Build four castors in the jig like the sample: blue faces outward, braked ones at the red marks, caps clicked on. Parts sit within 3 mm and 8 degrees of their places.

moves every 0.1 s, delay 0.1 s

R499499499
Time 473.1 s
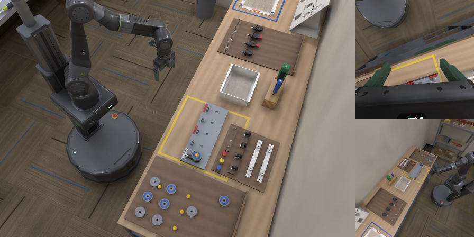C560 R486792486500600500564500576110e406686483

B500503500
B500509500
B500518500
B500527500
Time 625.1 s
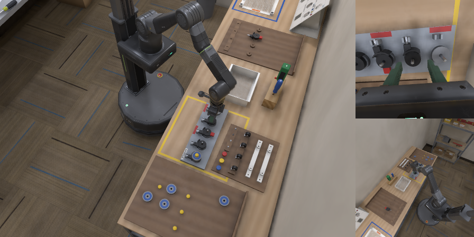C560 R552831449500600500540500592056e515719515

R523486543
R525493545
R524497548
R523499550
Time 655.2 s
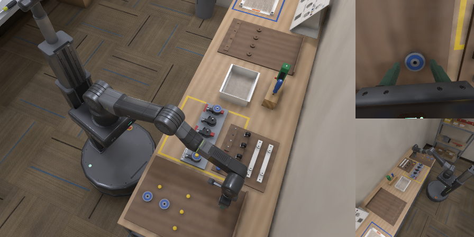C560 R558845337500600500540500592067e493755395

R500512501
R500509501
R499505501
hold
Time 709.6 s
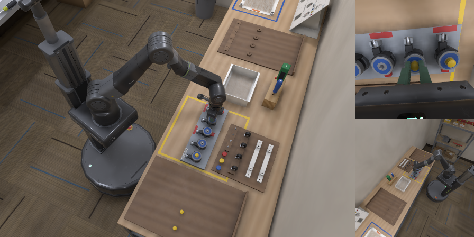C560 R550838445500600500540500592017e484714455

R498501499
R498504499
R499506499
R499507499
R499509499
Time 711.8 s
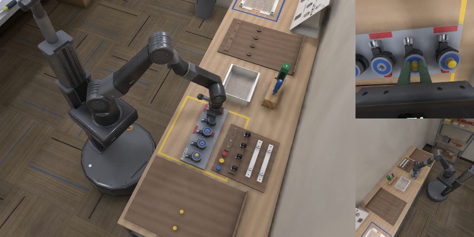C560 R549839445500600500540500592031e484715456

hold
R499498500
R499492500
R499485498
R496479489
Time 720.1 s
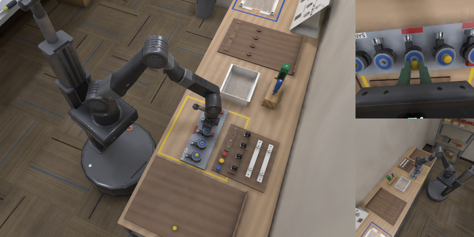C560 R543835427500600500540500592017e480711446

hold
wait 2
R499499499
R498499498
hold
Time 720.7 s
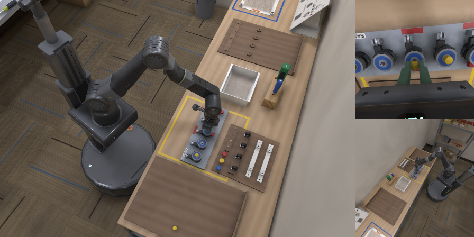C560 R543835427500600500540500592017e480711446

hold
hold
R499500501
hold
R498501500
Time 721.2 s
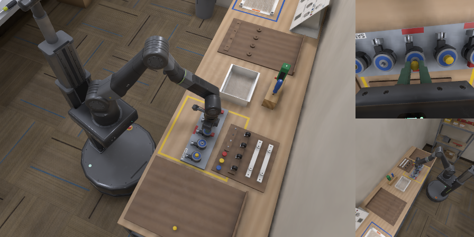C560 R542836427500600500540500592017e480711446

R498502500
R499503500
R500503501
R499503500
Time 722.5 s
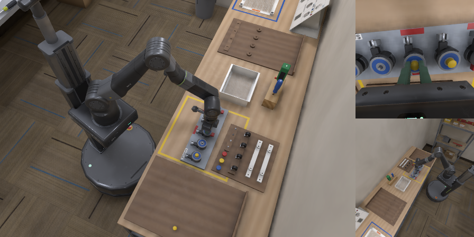C560 R542839427500600500540500592017e482712446

R498498499
R498496499
hold
hold
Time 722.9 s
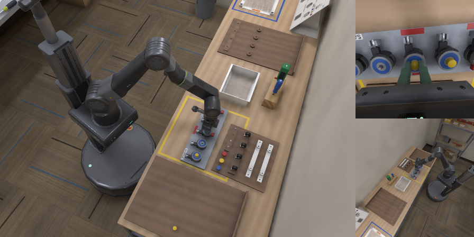C560 R542839427500600500540500592017e482712446

hold
R498500500
R498501500
hold
R499500500500500500514
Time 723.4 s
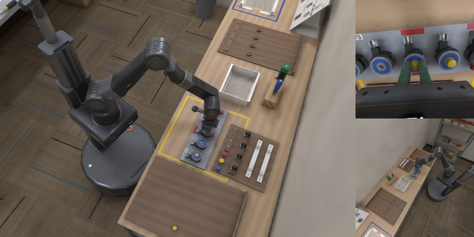C560 R542839427500600500540500592017e482712446

hold
hold
hold
hold
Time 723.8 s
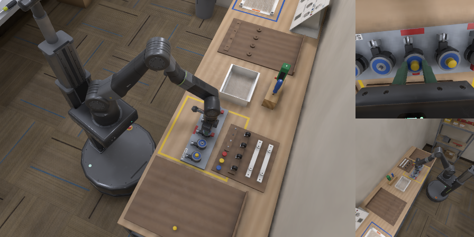C560 R542839427500600500540500592031e482712446

R499493500
R498485499
R495477494
R492474485500500500504
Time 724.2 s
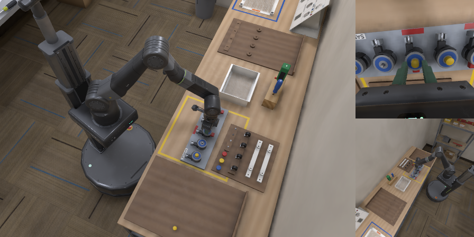C560 R542833426500600500540500592031e479709445

R488481471
R485490459
R481496451
R478498449
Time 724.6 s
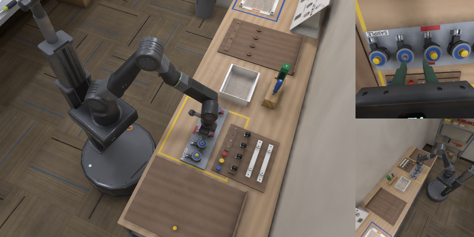C560 R536828409500600500540500592035e474706437

R479499447
R481499446
R482499447
R482499449
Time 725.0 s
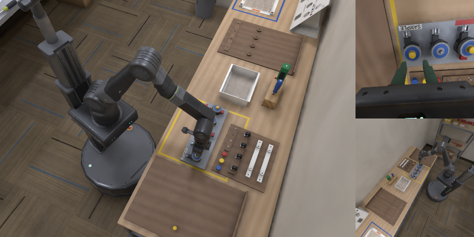C560 R528828386500600500540500592035e471706424

R481499449
R480499448
R481498447
R481497446
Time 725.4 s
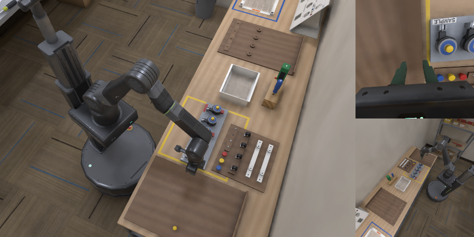C560 R520828362500600500540500592035e468709411

R481499445
R481503445
R480503447
R480502450
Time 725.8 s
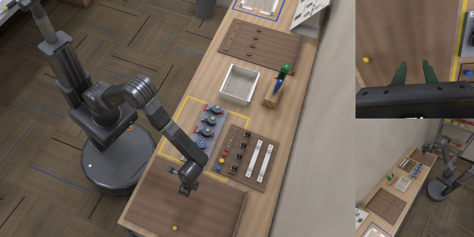C560 R512828338500600500540500592035e466715398

R479502451
R480503451
R481509452
R483517455
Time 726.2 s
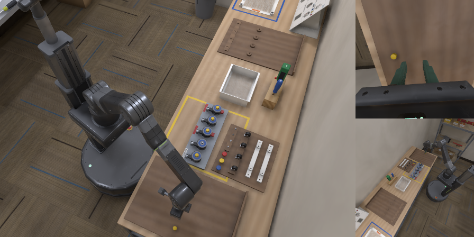C560 R503831316500600500540500592035e463724385

R488528465
R492534478
R496527491
R498515498
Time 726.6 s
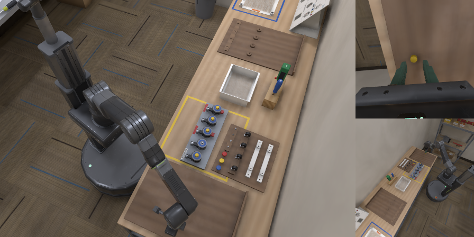C560 R499844305500600501540499592035e464735375

R499506501
hold
R500499501
hold
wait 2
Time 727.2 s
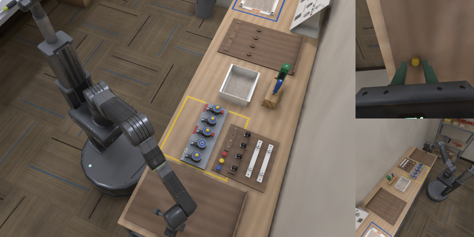C560 R499845305500600500540500592035e464736375

R500499502
hold
hold
R500499501
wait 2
R500505501
R501511501
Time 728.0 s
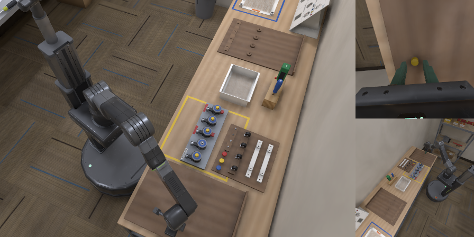C560 R499846305500600500540500592035e465737375

R501511500
R500507500
R499503501
hold
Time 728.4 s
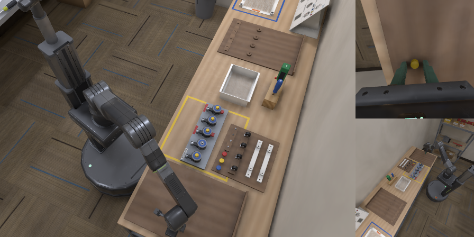C560 R500850305500600500540500592035e466739374

hold
R500499501500500500472
hold
hold
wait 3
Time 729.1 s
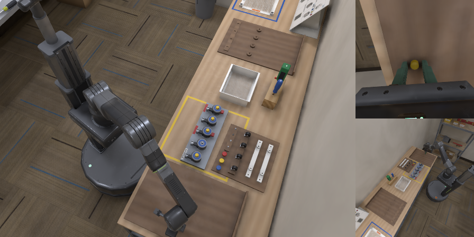C560 R500850305500600500540500592018e466739374

hold
hold
R499493501
R499484502
R501471504
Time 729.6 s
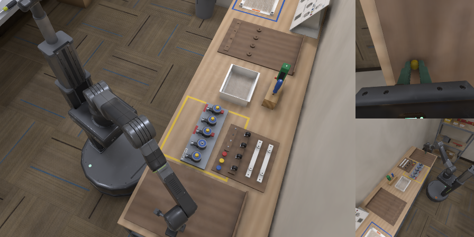C560 R500848305500600500540500592017e465737375

R503460509
R506459521
R510465533
R514476543
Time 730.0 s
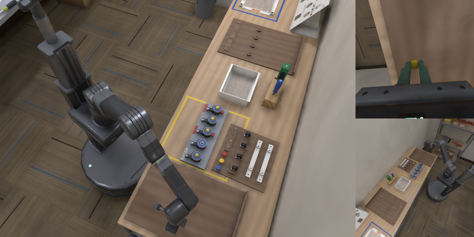C560 R502833311500600500540500592017e463725383

R516487548
R518495550
R518498550
R517499551
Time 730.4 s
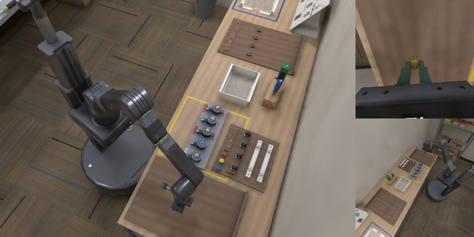C560 R509828332500600500540500592017e465715396

R515499552
R515499551
R516499549
R517499548
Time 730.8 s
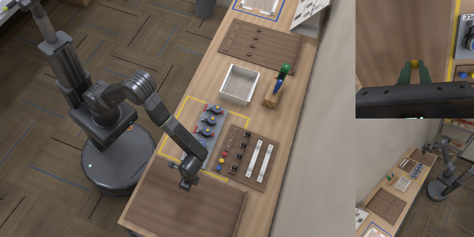C560 R516828355500600500540500592017e467710409

R517499549
R518499550
R519499551
R519499550
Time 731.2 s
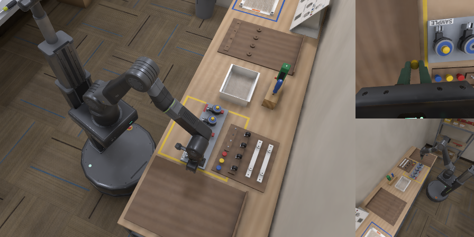C560 R524827376500600500540500592017e470707421

R518499548
R517500548
R515503548
R512510541
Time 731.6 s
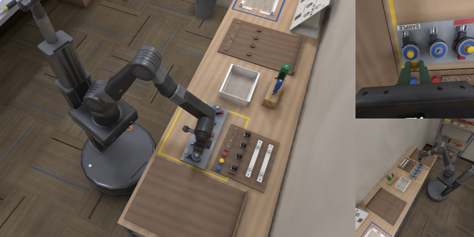C560 R532828398500600500540500592017e473706432

R508517530
R504516516
R500511505
R498505500
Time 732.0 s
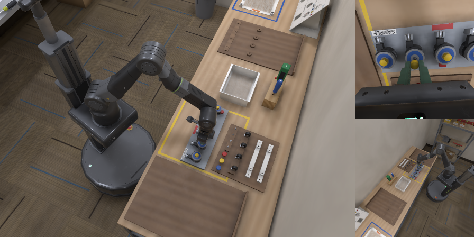C560 R535834409500600500540500592017e477709436

hold
hold
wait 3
R498499499
hold
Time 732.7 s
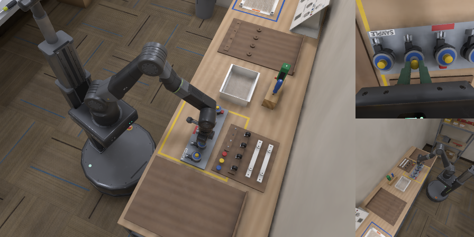C560 R535835409500600500540500592017e477709436

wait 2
R499500500
hold
R498501500
R498502500
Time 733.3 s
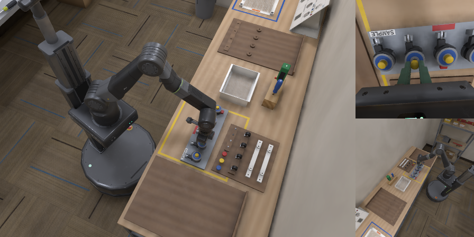C560 R535836409500600500540500592017e478709436

R498503500
R499503500
R499503500
R499503500
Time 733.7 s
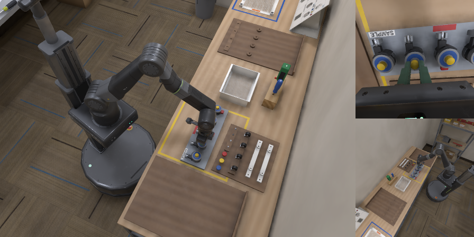C560 R535837409500600500540500592017e478710435

R499503500
R499503500
R499503500
R499503500
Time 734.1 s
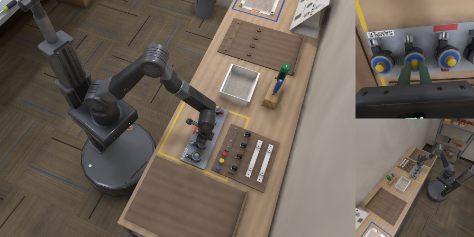C560 R535839409500600500540500592017e479711435

R499503500
hold
R498501500
R498498500
R498496500
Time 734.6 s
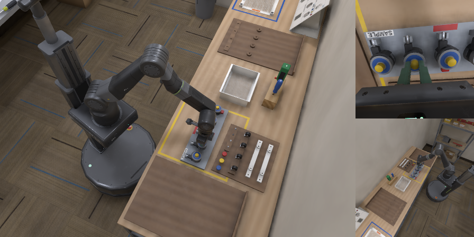C560 R535839409500600500540500592017e479711435

R498495500
hold
hold
hold
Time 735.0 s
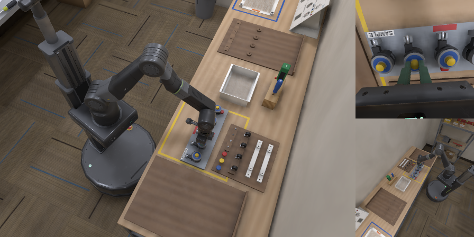C560 R535838409500600500540500592017e478710436

R499500500
R499502500
R499502500
R499501500500500500514
hold
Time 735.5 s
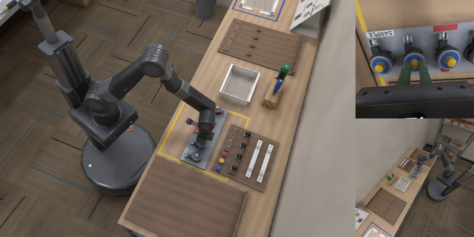C560 R535839409500600500540500592017e479711435

hold
hold
R499498500
R498494499
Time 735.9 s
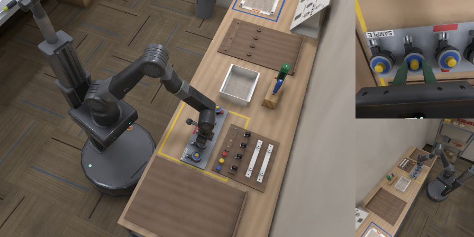C560 R535839409500600500540500592031e479711435

R498488499
R497477501
R495467502500500500540
R486462505500500500540
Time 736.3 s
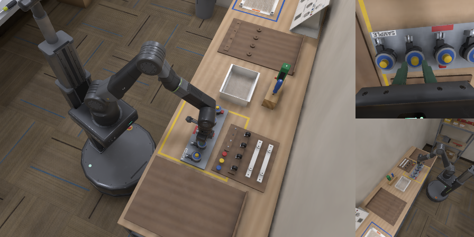C560 R534829409500600500540500592031e474705437

R477462509500500500540
R470465513500500500540
R465470516500500500526
R465476516
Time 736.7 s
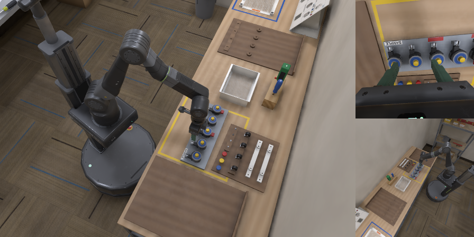C560 R522814414500600500540500592080e457694441

R469481514
R478487510
R487492506
R494496502
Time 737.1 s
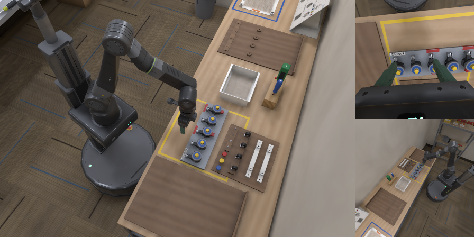C560 R512808419500600500540500592080e446689444

hold
R499499500
hold
hold
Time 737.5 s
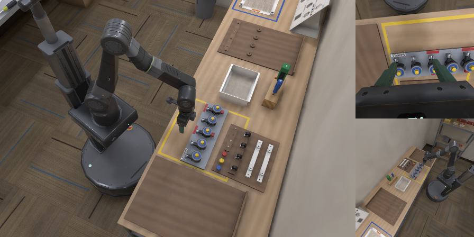C560 R512808419500600500540500592080e446689444

hold
hold
hold
hold
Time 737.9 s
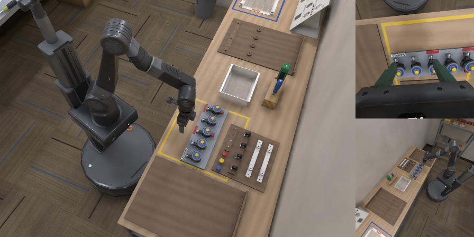C560 R512808419500600500540500592080e446689444

done
